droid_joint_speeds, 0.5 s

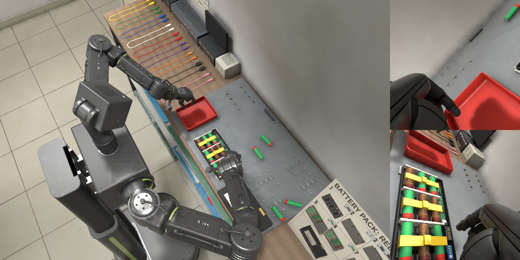R joints 90 55 -111 125 58 -39 31, 431 -103 92, 0 0 -100, 61 79 0, 59, tips 12 -11 103, 13 85 105, 6 37 62, -9 33 56, -18 33 50. L joints 98 75 -123 137 27 -55 80, 431 243 102, 10 -1 -99, -99 10 -10, 12, tips 13 -22 105, 13 -57 106, 6 -37 62, -8 -34 55, -18 -33 50. Torso joints 710. Base. Camera 103 -617 1370, 19 49 -85, 88 -47 -7

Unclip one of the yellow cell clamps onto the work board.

[0.04, -0.21, -0.10, -0.35, 1.18, 0.28, -1.73, 0.59, -0.001, 0.040, -0.023, 0.000, -0.043, -0.024, 0.000, 0.000, 0.000, 0.000, 0.000, 0.000, 0.000, 0.000, 0.000, 0.00, 0.00, 0.00, 0.00, 0.00, 0.00, 0.00, 0.85, 0.000, 0.000, 0.000, 0.000, 0.000, 0.000, 0.000, 0.000, 0.000, 0.000, 0.000, 0.000, 0.000, 0.000, 0.000, 0.000, 0.000, 0.000, 0.000]
